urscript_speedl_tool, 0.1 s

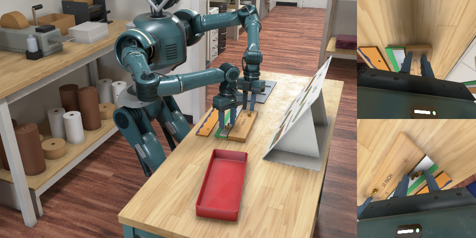R 169 713 1329, 0 100 0, -84 0 -54, 42. L 275 721 1483, -8 98 -19, 81 -5 -59, 23. Base. Camera 760, -1 46 89, 100 3 0

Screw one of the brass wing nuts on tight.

speedl(in_tool([0.000, 0.000, 0.000, 0.00, 0.01, -1.97]), a=5) # right
rq_move(157) # right
speedl(in_tool([0.000, 0.000, 0.000, 0.00, 0.00, 0.00]), a=5) # left
rq_move(201) # left
set_base([0.000, 0.000, 0.00])
